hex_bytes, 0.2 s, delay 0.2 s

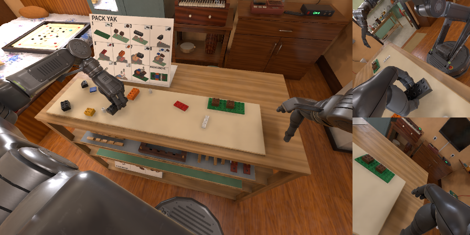R 344 421 276, 0 100 0, 24 0 97, 96, tips 15 -12 123, 21 106 124, 4 106 125, -13 107 122, -28 104 102. L -268 464 416, 0 100 0, -85 0 53, 26, tips 15 -26 124, 23 -67 125, 6 -67 125, -10 -41 57, -21 -41 52. Base. Head 28 50. Camera 532, -3 81 59, 100 3 0

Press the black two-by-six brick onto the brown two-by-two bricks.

8008008008008008000008008008008008008008008008008008008008008008007E07D47FA8028027D5E297F28008098008008008008008007FF7F27F2800800800800800800800800
